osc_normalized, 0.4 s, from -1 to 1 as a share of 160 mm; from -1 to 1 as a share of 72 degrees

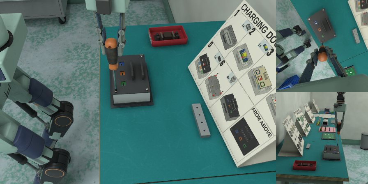R 415 -118 233, 0 -1 -100, 97 -22 0, 31. Base. Camera 435 -707 687, 6 67 -74, 100 -8 0

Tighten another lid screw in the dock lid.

[0.019, -0.001, -0.001, 0.005, -0.005, -0.700, 1.00, 0.000, 0.000, 0.000]
